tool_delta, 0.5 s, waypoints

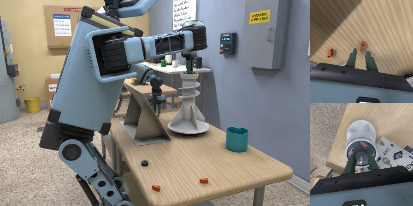R 190 140 1316, 0 100 0, -42 0 -91, 33. L 10 455 1595, 0 100 0, 84 0 -54, 26. Base. Camera 494, 0 24 97, 100 1 0

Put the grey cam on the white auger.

R501500505500500500467 L500500500
